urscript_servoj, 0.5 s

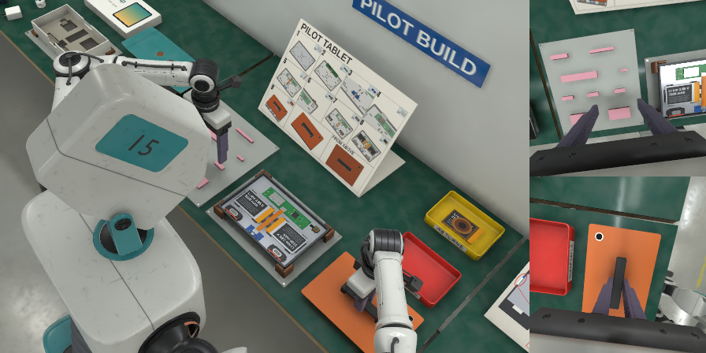R joints 92 44 -103 94 -89 79 -47, 494 -232 44, 0 0 -100, -99 -11 0, 22. L joints 84 64 -82 107 88 -92 50, 438 321 93, 0 0 -100, 12 -99 0, 90. Torso joints 354. Base. Camera -70 -549 1313, 37 47 -80, 80 -60 3
servoj([1.6139, 0.7692, -1.7892, 1.6352, -1.5507, 1.3778, -0.8249]) # right
rq_move(212) # right
servoj([1.4591, 1.1149, -1.4366, 1.8656, 1.5339, -1.6143, 0.8650]) # left
rq_move(76) # left
set_torso([0.354])
set_base([0.000, 0.000, 0.0000])

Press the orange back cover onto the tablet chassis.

servoj([1.6381, 0.7750, -1.7753, 1.6438, -1.5329, 1.4077, -0.8247]) # right
rq_move(237) # right
set_base([0.000, 0.000, 0.0002])
